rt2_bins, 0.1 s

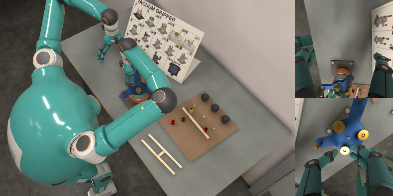R 379 36 157, 0 0 -100, -57 -82 0, 28, tips 0 -23 145, 12 22 147, -12 22 147. L 384 218 163, -1 0 -100, 100 9 -1, 126, tips 0 84 140, 12 -83 141, -12 -83 141. Base. Camera 63 -672 1284, 25 44 -86, 87 -50 0

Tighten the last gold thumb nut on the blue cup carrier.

0 128 128 128 128 128 169 197 128 128 128 128 128 128 128 128 128 128 128 128 128 128 128 0 128 128 128 128 128 128 128 128 128 128 128 128
